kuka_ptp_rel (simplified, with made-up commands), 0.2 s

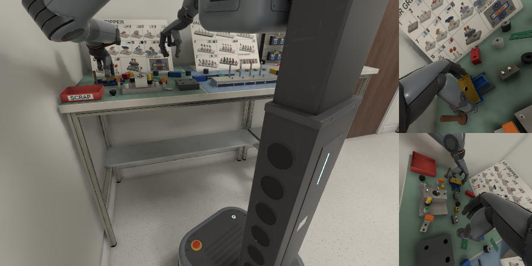R joints 93 60 -98 111 -116 43 -122, 509 -29 987, 0 0 -100, 88 47 0, 36, tips 17 20 124, 26 73 125, 6 73 125, -13 40 66. L joints 44 43 -50 79 51 -49 18, 698 189 885, -1 0 -100, -92 39 1, 76, tips 16 -2 125, 28 -94 125, 6 -95 125, -13 -41 58. Torso joints 711. Base. Camera -278 454 1104, 68 -55 -48, -63 -78 1

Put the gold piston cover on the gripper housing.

R: GRIP(36.6)
L: PTP_REL {A1 0.16, A2 0.39, A3 0.27, A4 0.64, A5 0.23, A6 -0.58, A7 0.11}
L: GRIP(61.5)
